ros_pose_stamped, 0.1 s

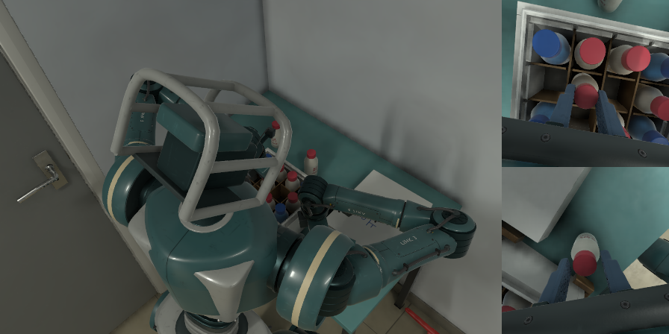R 293 -103 882, 5 -7 -100, -79 -61 0, 42. L 388 120 898, 24 -8 -97, -30 -95 0, 29. Base. Camera -251 -338 1883, 51 40 -76, 53 -84 -9
right_pose: {position: {x: 0.2925, y: -0.1030, z: 0.8825}, orientation: {x: 0.896, y: -0.442, z: 0.039, w: 0.019}}
right_gripper: {position: 0.0421}
left_pose: {position: {x: 0.3882, y: 0.1204, z: 0.8984}, orientation: {x: 0.980, y: -0.153, z: 0.127, w: 0.020}}
left_gripper: {position: 0.0291}
base: {forward: 0.0000, left: 0.0000, turn_left: 0.000}

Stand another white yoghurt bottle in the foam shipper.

right_pose: {position: {x: 0.2925, y: -0.1030, z: 0.8824}, orientation: {x: 0.896, y: -0.441, z: 0.039, w: 0.019}}
right_gripper: {position: 0.0021}
left_pose: {position: {x: 0.3882, y: 0.1203, z: 0.8984}, orientation: {x: 0.980, y: -0.153, z: 0.128, w: 0.020}}
left_gripper: {position: 0.0431}
base: {forward: -0.0002, left: 0.0000, turn_left: 0.000}
